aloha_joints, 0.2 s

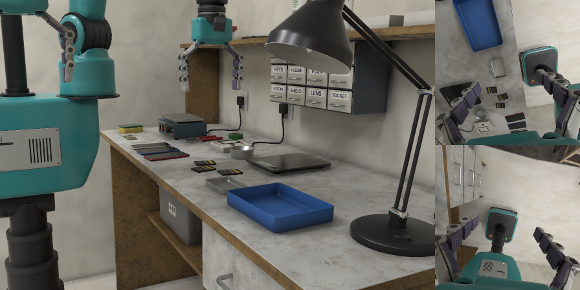R joints -20 25 121 0 90 20, 529 4 291, 0 0 -100, 0 -100 0, 116. L joints 34 11 134 0 90 -35, 363 406 257, 0 0 -100, 0 -100 0, 116. Torso joints 266. Camera 1289 -19 330, -89 42 -19, 43 90 0
[0.602, 0.186, 2.339, 0.000, 1.569, -0.602, 1.00, -0.350, 0.429, 2.106, -0.001, 1.569, 0.350, 1.00, 0.266]

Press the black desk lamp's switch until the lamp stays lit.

[0.602, 0.190, 2.343, 0.001, 1.571, -0.602, 1.00, -0.351, 0.431, 2.108, -0.001, 1.571, 0.352, 1.00, 0.266]
